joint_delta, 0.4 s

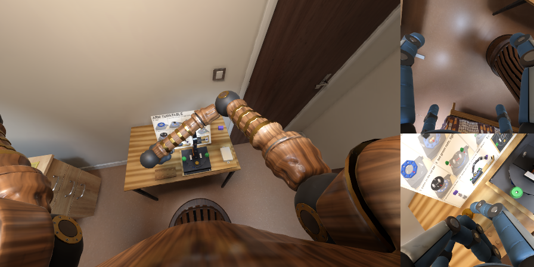R joints -3 73 -116 106 36 -92 -52, 526 163 200, 57 -7 -82, -81 10 -57, 0, tips 0 33 117, 20 1 183, 0 -6 151, -19 1 182. L joints 40 89 93 130 -87 -89 -9, 4 673 421, 0 -1 -100, 95 -32 0, 195, tips 0 110 179, 110 0 179, 0 -110 179, -110 0 179. Torso joints 516. Base. Camera 111 -6 987, 54 -7 -84, -13 -99 0

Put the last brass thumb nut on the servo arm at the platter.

R497500501502501495503500t500501505i491500495m500493494r508499496 L508500501496500499497500 B532490500
